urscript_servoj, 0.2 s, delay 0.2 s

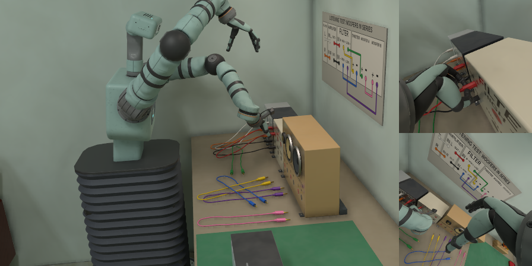R joints 141 69 -84 96 -109 109 -151, 457 -141 1305, -6 10 -99, 100 -7 -6, 81, tips 13 -10 103, 18 89 104, 3 90 105. L joints 111 13 -114 73 -132 106 -31, 573 37 901, 50 0 -87, 0 -100 0, 2, tips 14 -29 89, 15 -48 92, 5 -38 53. Torso joints 228. Base. Camera 293 -1737 1562, -1 94 -33, 100 -2 -9
servoj([2.4567, 1.2036, -1.4683, 1.6738, -1.9050, 1.9109, -2.6348]) # right
rq_move(0) # right
set_thumb([0.013, -0.010, 0.103]) # right
set_index([0.018, 0.089, 0.104]) # right
set_middle([0.003, 0.090, 0.105]) # right
servoj([1.9397, 0.2329, -1.9872, 1.2736, -2.3055, 1.8503, -0.5416]) # left
rq_move(250) # left
set_thumb([0.014, -0.029, 0.089]) # left
set_index([0.015, -0.048, 0.092]) # left
set_middle([0.005, -0.038, 0.053]) # left
set_torso([0.228])
set_base([0.000, 0.000, 0.0000])

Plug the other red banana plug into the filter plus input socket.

servoj([2.4618, 1.2071, -1.4666, 1.6808, -1.9049, 1.9150, -2.6319]) # right
servoj([1.9880, 0.2736, -1.9714, 1.3604, -2.2919, 1.8549, -0.5546]) # left
rq_move(232) # left
set_thumb([0.013, -0.023, 0.090]) # left
set_index([0.015, -0.053, 0.091]) # left
set_middle([0.005, -0.037, 0.053]) # left
